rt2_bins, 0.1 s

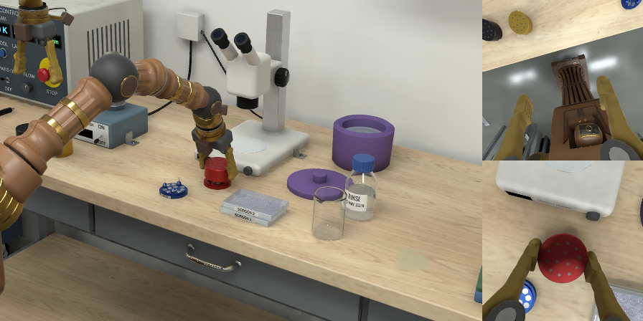R 668 -314 47, 40 8 -91, 0 -100 -8, 66. L 430 20 277, 0 0 -100, 0 -100 0, 100. Camera -808 -1268 834, 78 47 -40, 53 -85 3

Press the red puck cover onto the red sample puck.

0 128 128 126 128 128 128 113 128 128 128 128 128 128 0
